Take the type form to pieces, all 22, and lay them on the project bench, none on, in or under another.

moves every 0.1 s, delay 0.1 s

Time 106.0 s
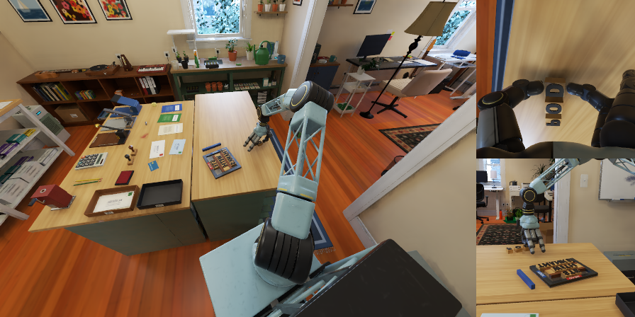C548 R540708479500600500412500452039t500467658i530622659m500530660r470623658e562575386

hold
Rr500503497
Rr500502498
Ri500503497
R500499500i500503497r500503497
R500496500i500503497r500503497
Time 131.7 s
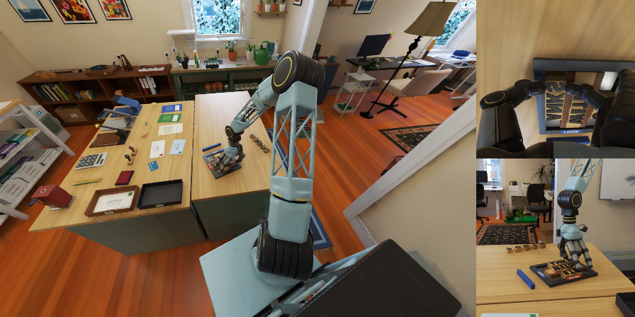C548 R488707427495600497412494452032t500471657i530616664m500526660r470617663e539549374

Ri500492505
R501499500i500492505r500492506
R501497500i500492504
R501495500
R501493500i500496502r500496502
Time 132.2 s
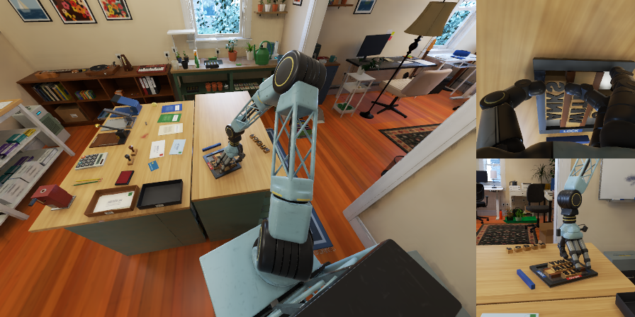C548 R488707427494600497412493452032t500471657i530604672m500526660r470614666e540548374

R500490500t500503499r500499501
R500489500r500499501
R500489500r500496502
R500490500r500499500
hold
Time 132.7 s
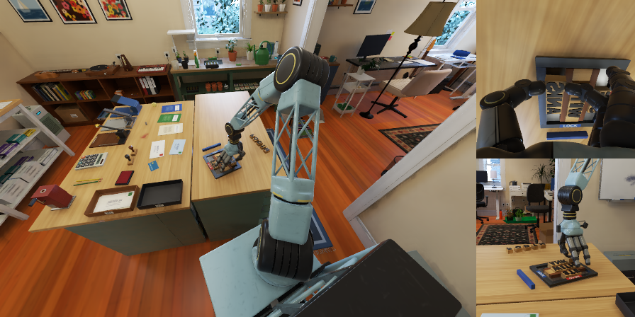C548 R488702427495600497412494452032t500471658i530600674m500526660r470609669e540546371

R499497500r500497502
hold
hold
hold
R508497503
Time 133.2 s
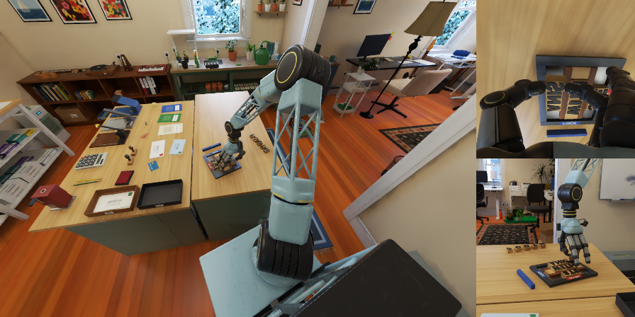C548 R488701427495600497412494452032t500471658i530600674m500526660r470605672e540545370

R517494507
R529493511
R537495513
R546498516
R551499518
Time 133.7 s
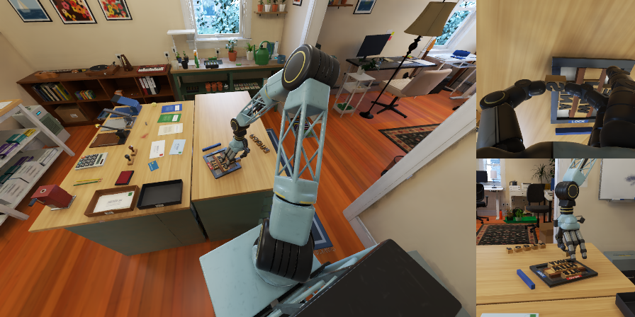C548 R498698431495600497412494452032t500471658i530600674m500526660r470604672e547544369

R554500519
R554501519
R553501519
R552500520
R553500520
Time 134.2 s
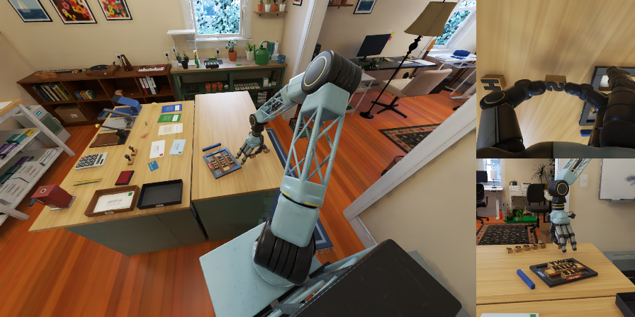C548 R524698440495600497412494452032t500471658i530600674m500526660r470604672e562548367

R552501519
R549503517
R543504516e524514500
R534507512
R524508509
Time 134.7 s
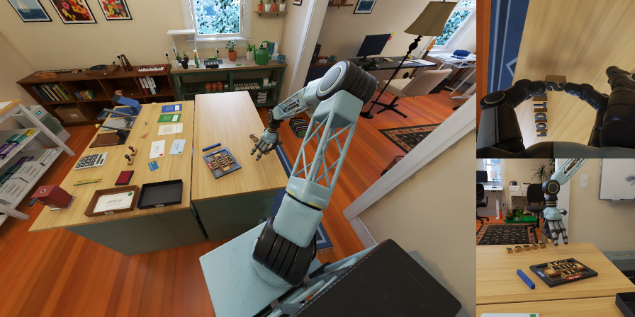C548 R549699448494600496412493452032t500471658i530600674m500526660r470604672e575554366

R512511504
R504512502
R500513500
R499512500
R499510499
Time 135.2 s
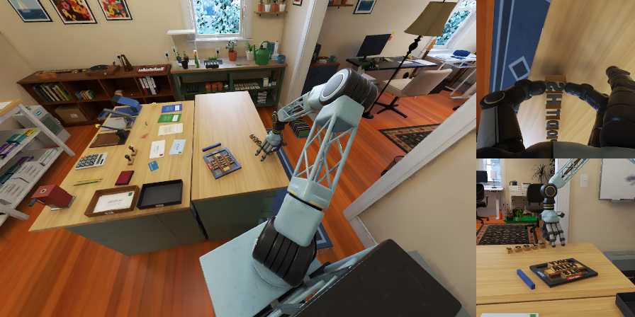C548 R556705451495600497412494452032t500471658i530600674m500526660r470604672e578559368

R500507500
R500505500
hold
R499502500
hold
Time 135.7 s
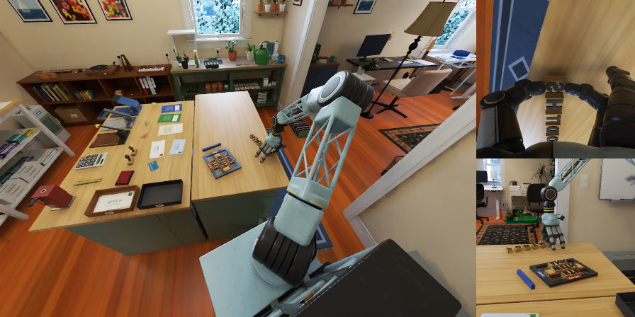C548 R556708451495600497412494452032t500471657i530600674m500526660r470604672e579561370

hold
hold
Rt500501499m500497499
Rt500499500m500500501
Rm500501500
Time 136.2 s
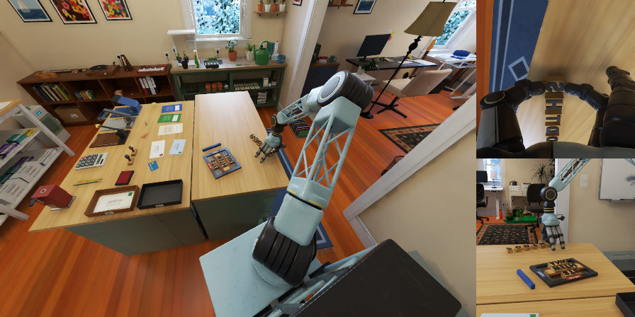C548 R556708451495600497412494452032t500471657i530600674m500526660r470604672e578561370

Rt500499500
Rt500498500m500502500
Rt500497500i500503498m500503500r500503498
Rt500498500i500511494r500509494
Ri500517489m500502500r500513491
Ri500518488r500513490
Rt500500501i500513490r500512491
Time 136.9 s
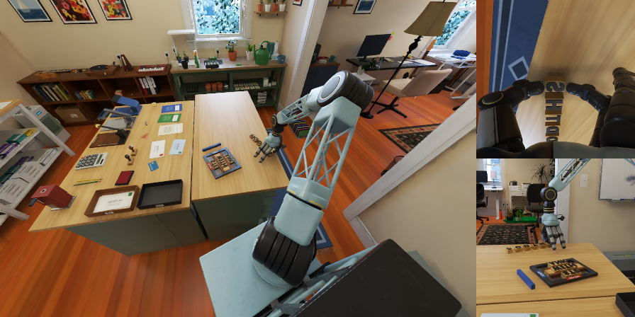C548 R556709451495600497412494452038t500468657i530612667m500529660r470613666e578561370

Ri500509493r500508493
Ri500505496r500506495
hold
Ri500501499
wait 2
R500496500
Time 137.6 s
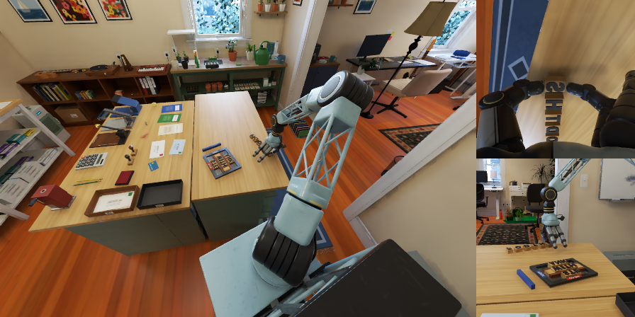C548 R556708451495600497412494452038t500468658i530624657m500530660r470625657e578561370

R500492500
R500486500
R499484500
R492486499
R482491498
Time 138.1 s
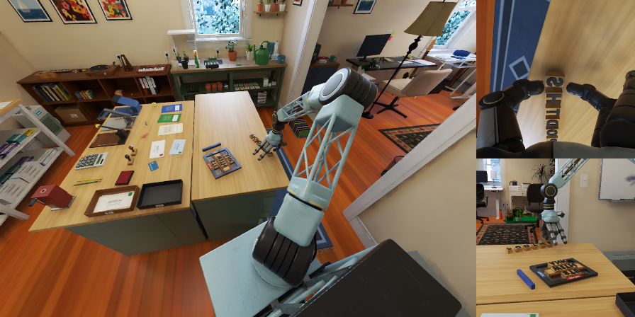C548 R556703451495600497412494452038t500468658i530624657m500530660r470625657e578559368

R470493498
R461493497501500499500
R452496496
R446498495
R443500496500499499500
